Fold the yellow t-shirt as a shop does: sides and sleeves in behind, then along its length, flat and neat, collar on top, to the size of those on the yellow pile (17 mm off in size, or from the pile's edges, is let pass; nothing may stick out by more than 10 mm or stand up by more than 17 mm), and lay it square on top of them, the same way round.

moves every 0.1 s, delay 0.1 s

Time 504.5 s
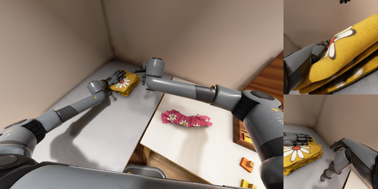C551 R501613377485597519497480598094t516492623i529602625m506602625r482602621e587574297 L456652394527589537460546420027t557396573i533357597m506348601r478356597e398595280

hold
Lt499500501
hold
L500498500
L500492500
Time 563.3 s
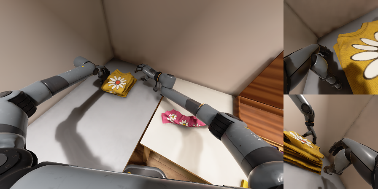C551 R494627395444570544445428543050t517514624i527580625m506580625r484580621e576596289 L427643402508600498483500401096t517513622i529394623m506393625r482393621e397574294

L502503499
L503501498
R500499499 L504501498
L505501498
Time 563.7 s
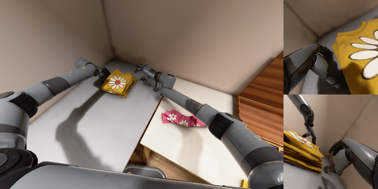C551 R494627395444570544445428543050t517514624i527580625m506580625r484580621e576596289 L428644402508600498483500401096t517513622i529394623m506393625r482393621e397575294

L506500499
R500500500 L505500499
L505500499500501500500
L504500499
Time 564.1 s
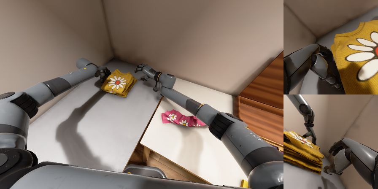C551 R494627394444570544445428543050t517514624i527580625m506580625r484580621e577596289 L430644401508600498483500401096t517513622i529394623m506393625r482393621e397575294

L504499499500501500500e500496502
L505499499
L505499500501501500500
L505500499500502500500
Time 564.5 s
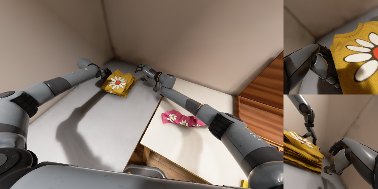C551 R494627394444570544445428543050t517514624i527580625m506580625r484580621e576596289 L432644401508600498482500402096t517513622i529394623m506393625r482393621e397574295

L504500499500502500500
L504500500500502500500
L504500500500502500500
L504500500500502500500
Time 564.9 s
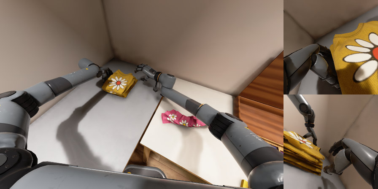C551 R494627394444570544445428543050t517514624i527580625m506580625r484580621e576596289 L434644401508600498479500402096t517513622i529394623m506393625r482393621e398575295

L504500500500502500500i500501500
L504499500500502500500
L504499500500503500500i500502500
L505500500500503500500i500504501
